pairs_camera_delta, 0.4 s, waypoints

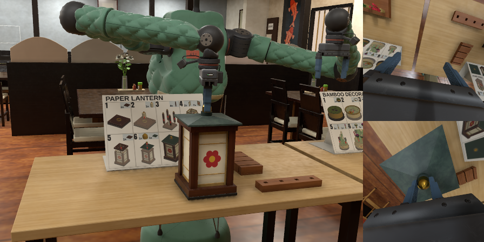R 80 -45 1144, -3 98 21, -3 -21 98, 29. L 582 -178 1402, -3 98 21, -95 4 -30, 110. Base. Camera 473, 3 -98 -21

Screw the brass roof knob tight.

R: position x=-1 y=+0 z=-1 rotation rx=-1.0 ry=+48.6 rz=+11.0 grip=-29 | L: position x=+0 y=+0 z=+0
